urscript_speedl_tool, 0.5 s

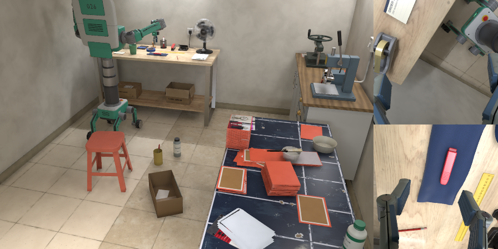R -368 941 3796, 0 100 0, 25 0 97, 68. L -885 839 3764, 0 100 -1, 52 -1 -85, 116. Base. Camera 1156, 0 47 88, 100 0 0

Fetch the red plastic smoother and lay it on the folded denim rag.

speedl(in_tool([0.002, -0.029, -0.057, 0.00, 0.00, 0.00]), a=5) # right
rq_move(102) # right
speedl(in_tool([0.000, 0.000, 0.000, 0.00, 0.00, 0.00]), a=5) # left
rq_move(0) # left
set_base([0.000, 0.000, 0.000])
